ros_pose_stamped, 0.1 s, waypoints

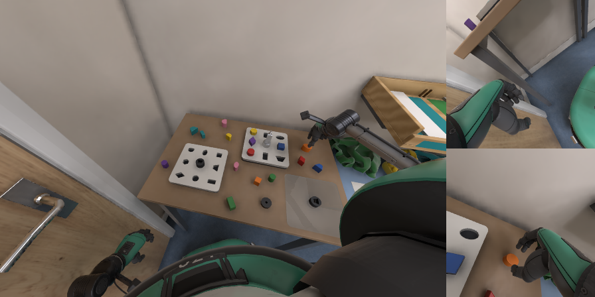R 415 -530 865, 0 0 -100, 71 -70 0, 36, tips 15 22 125, 24 72 126, 6 72 126, -10 40 66, -21 39 59. L 245 238 644, 0 1 -100, -88 47 1, 40, tips 15 -19 125, 21 -74 125, 4 -74 125, -12 -75 122, -27 -77 109. Base. Camera 105 -22 1352, 60 -19 -78, -28 -96 2
right_pose: {position: {x: 0.4153, y: -0.5301, z: 0.8650}, orientation: {x: 0.923, y: 0.386, z: 0.001, w: 0.001}}
right_gripper: {position: 0.0356}
right_thumb: {thumb_x: 0.0146, thumb_y: 0.0216, thumb_z: 0.1246}
right_index: {index_x: 0.0240, index_y: 0.0720, index_z: 0.1256}
right_middle: {middle_x: 0.0061, middle_y: 0.0723, middle_z: 0.1256}
right_ring: {ring_x: -0.0101, ring_y: 0.0402, ring_z: 0.0657}
right_little: {little_x: -0.0213, little_y: 0.0387, little_z: 0.0593}
left_pose: {position: {x: 0.2449, y: 0.2379, z: 0.6444}, orientation: {x: -0.514, y: 0.858, z: 0.005, w: 0.001}}
left_gripper: {position: 0.0402}
left_thumb: {thumb_x: 0.0148, thumb_y: -0.0191, thumb_z: 0.1246}
left_index: {index_x: 0.0209, index_y: -0.0743, index_z: 0.1253}
left_middle: {middle_x: 0.0041, middle_y: -0.0743, middle_z: 0.1251}
left_ring: {ring_x: -0.0124, ring_y: -0.0749, ring_z: 0.1217}
left_little: {little_x: -0.0274, little_y: -0.0770, little_z: 0.1092}
base: {forward: 0.0000, left: 0.0000, turn_left: 0.000}

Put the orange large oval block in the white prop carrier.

right_pose: {position: {x: 0.4144, y: -0.5299, z: 0.8597}, orientation: {x: 0.921, y: 0.390, z: 0.002, w: 0.001}}
right_gripper: {position: 0.0390}
right_thumb: {thumb_x: 0.0146, thumb_y: 0.0186, thumb_z: 0.1246}
right_index: {index_x: 0.0240, index_y: 0.0750, index_z: 0.1256}
right_middle: {middle_x: 0.0061, middle_y: 0.0753, middle_z: 0.1256}
right_ring: {ring_x: -0.0102, ring_y: 0.0403, ring_z: 0.0655}
right_little: {little_x: -0.0211, little_y: 0.0387, little_z: 0.0593}
left_pose: {position: {x: 0.2450, y: 0.2380, z: 0.6444}, orientation: {x: -0.519, y: 0.855, z: 0.003, w: 0.000}}
left_gripper: {position: 0.0393}
left_thumb: {thumb_x: 0.0154, thumb_y: -0.0191, thumb_z: 0.1238}
left_index: {index_x: 0.0209, index_y: -0.0747, index_z: 0.1253}
left_middle: {middle_x: 0.0041, middle_y: -0.0749, middle_z: 0.1248}
left_ring: {ring_x: -0.0124, ring_y: -0.0751, ring_z: 0.1217}
left_little: {little_x: -0.0275, little_y: -0.0769, little_z: 0.1093}
base: {forward: 0.0004, left: 0.0002, turn_left: 0.000}
